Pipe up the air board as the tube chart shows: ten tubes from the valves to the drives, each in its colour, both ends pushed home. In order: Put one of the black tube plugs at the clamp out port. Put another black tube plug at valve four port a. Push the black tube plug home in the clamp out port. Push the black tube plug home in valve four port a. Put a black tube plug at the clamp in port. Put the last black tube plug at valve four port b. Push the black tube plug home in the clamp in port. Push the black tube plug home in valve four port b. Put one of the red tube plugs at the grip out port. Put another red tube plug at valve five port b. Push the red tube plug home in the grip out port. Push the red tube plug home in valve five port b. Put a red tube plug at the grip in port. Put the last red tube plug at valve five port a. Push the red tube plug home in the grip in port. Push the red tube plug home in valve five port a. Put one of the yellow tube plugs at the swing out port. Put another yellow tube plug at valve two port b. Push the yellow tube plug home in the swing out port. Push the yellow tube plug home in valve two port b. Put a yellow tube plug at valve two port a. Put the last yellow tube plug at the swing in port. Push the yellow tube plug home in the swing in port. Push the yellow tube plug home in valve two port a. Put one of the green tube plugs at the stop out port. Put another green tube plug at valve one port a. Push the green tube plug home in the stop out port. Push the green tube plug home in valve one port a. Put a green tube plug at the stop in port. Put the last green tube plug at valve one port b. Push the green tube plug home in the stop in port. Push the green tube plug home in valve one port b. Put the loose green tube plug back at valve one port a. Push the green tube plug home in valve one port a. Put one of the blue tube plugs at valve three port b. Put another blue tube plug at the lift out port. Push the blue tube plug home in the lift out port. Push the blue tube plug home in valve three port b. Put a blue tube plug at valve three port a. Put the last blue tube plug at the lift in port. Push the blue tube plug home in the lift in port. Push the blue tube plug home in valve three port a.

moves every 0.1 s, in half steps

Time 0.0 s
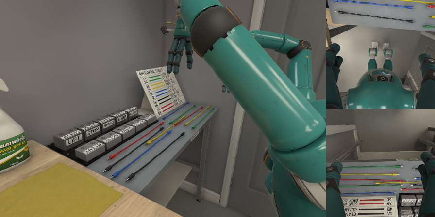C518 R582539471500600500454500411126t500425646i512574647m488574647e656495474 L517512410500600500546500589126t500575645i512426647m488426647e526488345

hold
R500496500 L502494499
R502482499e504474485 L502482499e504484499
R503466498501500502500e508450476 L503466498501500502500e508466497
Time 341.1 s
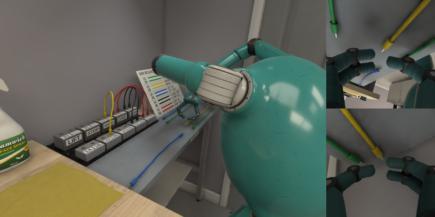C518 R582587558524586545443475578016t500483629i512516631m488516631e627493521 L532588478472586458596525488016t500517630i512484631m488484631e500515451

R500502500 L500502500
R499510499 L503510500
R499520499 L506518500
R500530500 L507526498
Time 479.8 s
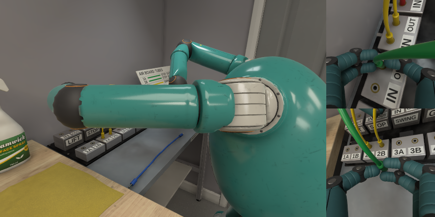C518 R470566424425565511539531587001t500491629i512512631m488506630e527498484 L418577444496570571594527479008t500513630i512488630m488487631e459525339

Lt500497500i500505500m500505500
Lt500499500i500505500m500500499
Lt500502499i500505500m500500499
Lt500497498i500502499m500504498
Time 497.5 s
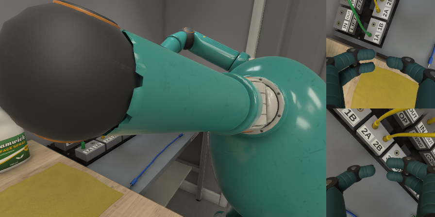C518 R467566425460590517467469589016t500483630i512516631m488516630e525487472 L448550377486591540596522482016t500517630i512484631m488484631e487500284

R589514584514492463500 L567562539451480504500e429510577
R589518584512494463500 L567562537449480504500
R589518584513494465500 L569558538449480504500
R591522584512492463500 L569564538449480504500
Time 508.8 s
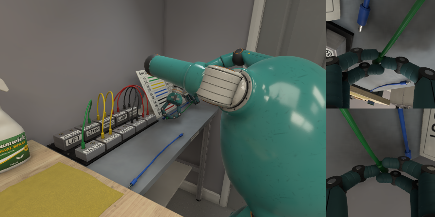C518 R556589562521587545440475576000t500490630i512510632m488500627e607507517 L509589483472587459596525487000t500509629i512489631m488499626e492515446

R532476434497518503500t500510494i500484491m500498499 L504460452504528496500
R540480423497520503500t500510493i500484490 L504460435506536494500
R542482418494522503500t500512492i500483489m500497498 L504460426506540494500i500515491
R544482418494522503500t500513491i500481488m500496497 L505462425505540491500t500491493i500516490m500498502
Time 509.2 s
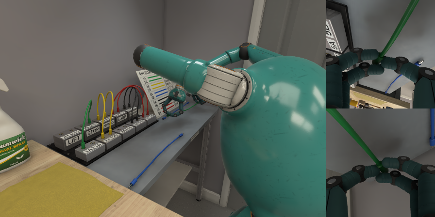C518 R564584545525588540452476584000t500490630i512510632m488499627e614499518 L510581469466590472590522462000t500509629i512489631m488499626e483505435

R544484418494522503500t500515490i500480487m500495496 L505466431504538493500t500489492i500517489m500499501e463462443
R544482418496522502500m500495496e525468496 L503472445503530494500t500491494i500515491m500497502e475468454
R546482420496524502500e525470496 L500482462500520497500t500490493i500517490m500498502
R546484420494524503500e524470495 L498492482500510500500t500488491i500518489m500499501
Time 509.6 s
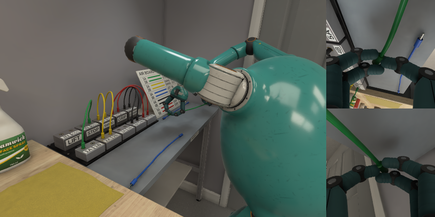C518 R574580527529590533467477592000t500490630i512510632m488499627e620492518 L511575459464592481581520445000t500509629i512489631m488499626e477499425

R546486420494522503500e523478497 Lt500491494i500515491m500497503
R543482420494522503500e523480497
R540482423494522503500e518480495 L501500501499498499500
R531488438496516502500 Li500516490m500497502
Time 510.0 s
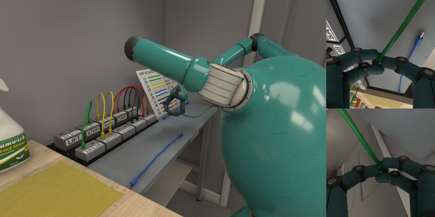C518 R583576509531592526482479596000t500490630i512510632m488499627e625487517 L511576459465592481581520445000t500509629i512489631m488498626e477499425

R522494460497510500500
R509494481t500513491i500481487m500496497
Rt500509494i500484489m500499499
R500500500499502499500t500506497i500486492m500502501 L500502500
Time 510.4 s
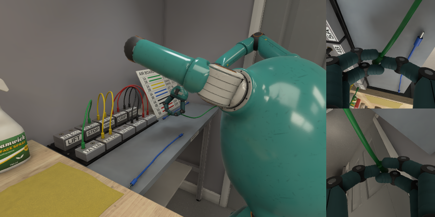C518 R585575506532592524485480597000t500490630i512510632m488499627e626486516 L511575459465592481581520445000t500509629i512489631m488498626e477499425

Rt500505497i500487492
Rt500506496i500486491m500501500
Rt500508495i500484490m500499499
Rt500510494i500483489m500498499
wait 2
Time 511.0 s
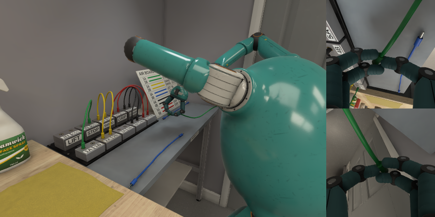C518 R585575506532592524485480597000t500490630i512510632m488499627e626486517 L511575459465592481581520445000t500509629i512489631m488498626e476499425

Rt500506497i500486491m500501501
B500501501
Rt500507496m500501500 B499503508
Rt500509495i500484489m500499499 B498506521
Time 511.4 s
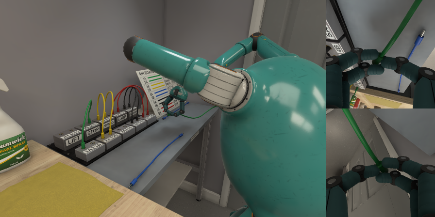C518 R583575505532592524484480597000t500490630i512510632m488499627e625486516 L510575457465592480582520447000t500509629i512489631m488498626e476499424

Rt500510494i500483488m500498498 B497510536
R497500497 B496514549
Rm500498499 B495517559
Rt500507496i500486490m500501500 B493519567
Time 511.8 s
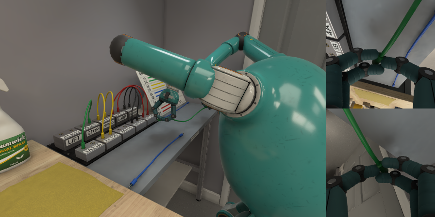C518 R563576496528592529469480593000t500490630i512510632m488499627e605486514 L498575437469592475589520460000t500509629i512489631m488498626e470499402

Rt500506497i500486491m500501501 Lt500492494i500516489m500496503 B493520572
B493520573
Rt500508496i500485489m500499500 B493520571
Rt500509495i500483488m500498499 B493519566
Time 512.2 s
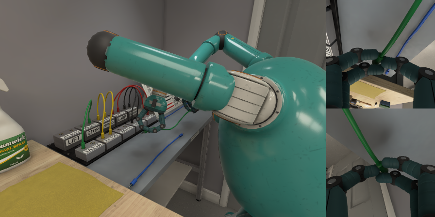C518 R537575478521592534450480584000t500490630i512510632m488499627e575486505 L487576407475592469596520480000t500509629i512489631m488498626e467499367

Rt500510494 B494516558
B496513548
R501500502499500503500 B497510535
Rt500508495i500484488m500499499 B498506520
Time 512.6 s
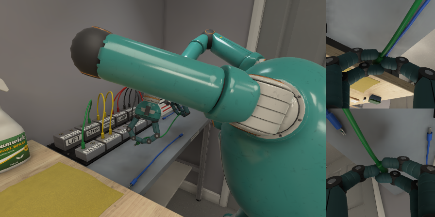C518 R524575465516592536439480577000t500490630i512510632m488499627e556486496 L483576387479592466598520493000t500509629i512489631m488498626e470499342

R501500502t500505497i500486490m500501500
Rt500507496i500485489
Rt500509495i500484488m500499499
Rt500510495i500483488m500498499
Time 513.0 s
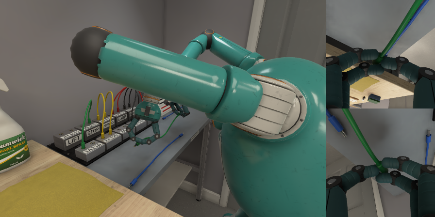C518 R524575465516592536439480577000t500490630i512510632m488499627e555486495 L484575387479592466598520493000t500509629i512489631m488498626e471499341

L499500498
hold
Rt500509495m500499499
Rt500505498i500486490m500502501
Rt500506497i500485489m500501500
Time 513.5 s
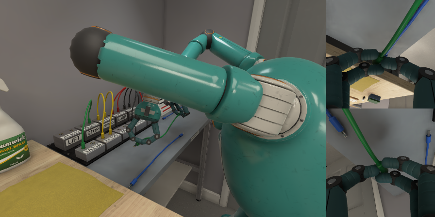C518 R524575465516592536439480577000t500490630i512510632m488499627e555486495 L483575387479592466598520493000t500509629i512489631m488498626e471499341

Rt500508496i500484488m500500499
Rt500509495i500483487m500499499 Li500517488m500495504
Rt500510495m500498499
hold
R498500499499502502500 L496496501502500499500
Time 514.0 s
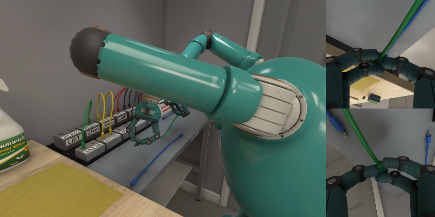C518 R524575465516592536439480577000t500490630i512510632m488499627e555486495 L483575387479592466598520493000t500509629i512489631m488498626e470499340

R493498496498504507500 L490486507508496500500
R486496494495508512500 L477468515518494499500
R474494489494516521500 L461448524528490496500
R464494484490522530500 L448432530538486495500
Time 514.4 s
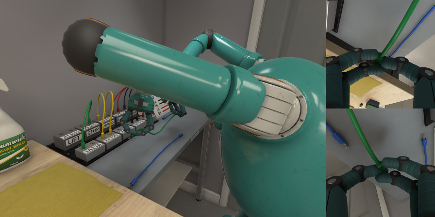C518 R521575463509594533447477581000t500490630i512510632m488499627e556486496 L479569390482595476598519500000t500509629i512489631m488498626e471497333

R456492480488526537500 L436418538546482495500
R451490477485530542500 L429408542552480493500
R449490476486532544500 L428404544554480492500t500491494i500518487m500496504e515488439
R449492476486532544500 L426408545555480494500t500490493i500519486m500497503e514492450
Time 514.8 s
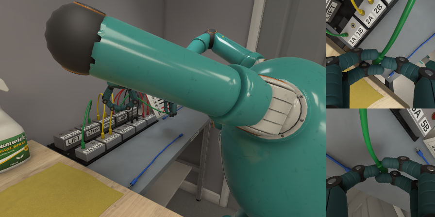C518 R508573458484596524478473594000t500490630i512510632m488499627e558485497 L462547401488598515597509523000t500509629i512489631m488499626e474494319

R449492476484530544500i500482486 L424414548555480494500t500488492i500520485m500498502e511500459
R449492476484530544500t500505498i500485489m500501501 L421428549554480492500t500487491i500521484m500499502e505510474
R447490476486532544500i500486490e488506493 L412444555555480494500e500506487
R448492474486532544500i500485489m500501500 L405464560555478494500
